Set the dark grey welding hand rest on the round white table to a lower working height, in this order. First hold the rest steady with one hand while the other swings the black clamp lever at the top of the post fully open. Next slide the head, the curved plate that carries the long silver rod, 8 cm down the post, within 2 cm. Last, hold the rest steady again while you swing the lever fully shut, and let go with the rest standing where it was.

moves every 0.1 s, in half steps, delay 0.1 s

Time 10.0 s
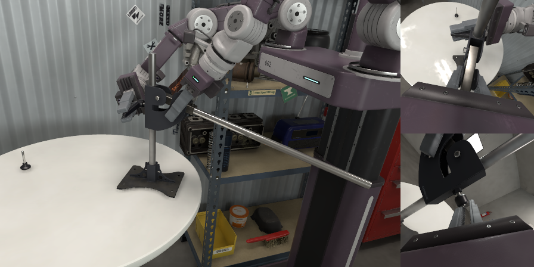C524 R460566417503509400463408490014e504516494 L489566422447582524542500591029e553453410

R509520511503506428500
R508522516506508430500
R510524520521508444500
R511526525538506458500
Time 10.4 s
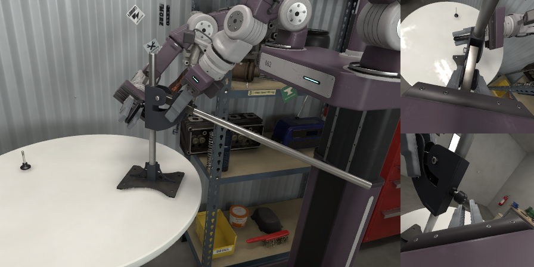C524 R461571419503510401421439491015e504519495 L489566422448582524542500591029e553453410

R515526531550502469500
R516524536553500474500 L502496501497498500500
R516522539555498476500 L501498498497496500500
R519518541558496475500 L500498497496494502500
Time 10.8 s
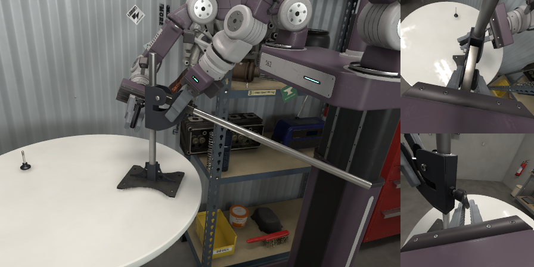C524 R463576424505539408408467481015e502503494 L489566422448582524542500591029e553453410

R519514541554496477500 L501500496
R518510540550498479500 L499504494493492503500
R516506536542496483500
R514502532535494486500 L497506493
